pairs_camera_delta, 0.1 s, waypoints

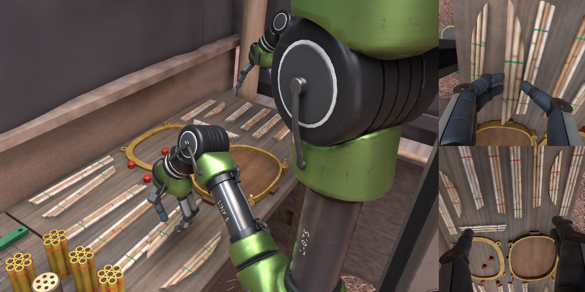R 129 -186 1283, -5 85 52, 85 31 -42, 126, tips 0 -75 146, 12 74 147, -12 74 147. L -105 166 872, -6 85 52, -88 -29 38, 26, tips 0 22 144, 12 -21 146, -12 -21 146. Base. Camera 675, 5 -85 -53

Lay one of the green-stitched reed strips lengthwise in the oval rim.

R: position x=+0 y=+0 z=+0 rotation rx=-0.1 ry=-0.1 rz=-0.1 | L: position x=+23 y=-44 z=+62 rotation rx=+0.2 ry=+0.4 rz=-0.2 grip=-14 thumb thumb_x=+0 thumb_y=-3 thumb_z=-1 index index_x=+0 index_y=+3 index_z=-1 middle middle_x=+0 middle_y=+2 middle_z=-1 | base forward=+0 left=-1 turn_left=+0.0
